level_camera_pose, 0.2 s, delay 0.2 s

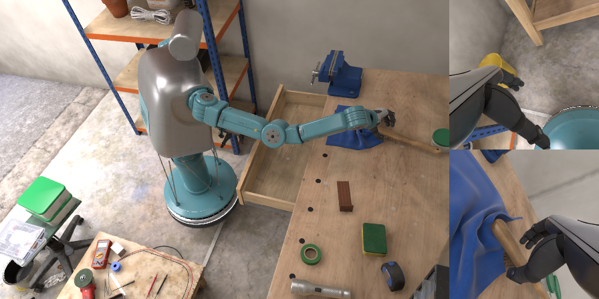R 421 1039 877, 43 89 -12, 61 -19 77, 51, tips 15 14 125, 21 80 126, 4 80 125. L -209 1424 1231, -26 96 -11, -88 -29 -38, 96, tips 15 12 123, 21 -106 124, 4 -106 125. Camera 1960, -13 76 64, 98 17 0
R605760469543589488561481577051t500500500i500500500m500500500 L448856558474596489412471462096t500500500i500500500m500500500

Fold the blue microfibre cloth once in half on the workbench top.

R606762469543589488561481577052 L448856558474596489412472462096
